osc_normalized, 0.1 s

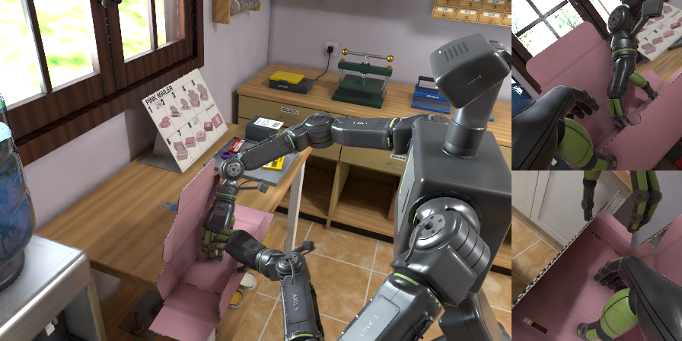R 530 -30 837, -2 2 -100, 0 100 2, 71, tips 16 4 124, 21 90 125, 4 90 125, -12 90 122, -27 91 109. L 474 69 911, 55 -26 -80, -73 33 -60, 73, tips 16 -1 124, 21 -89 125, 4 -90 125, -12 -90 122, -28 -91 108. Base. Camera 219 821 1644, 22 -83 -52, -96 -29 5

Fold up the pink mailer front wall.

[0.000, 0.000, 0.000, 0.000, 0.000, 0.000, -0.46, 0.000, 0.000, 0.000, 0.000, 0.000, 0.000, 0.000, 0.000, 0.000, 0.000, 0.000, 0.000, 0.000, 0.000, 0.000, 0.046, -0.001, -0.010, 0.011, 0.026, 0.000, -0.21, 0.000, 0.000, 0.000, 0.000, 0.000, 0.000, 0.000, 0.000, 0.000, 0.000, 0.000, 0.000, 0.000, 0.000, 0.000, 0.000, 0.000, 0.000]
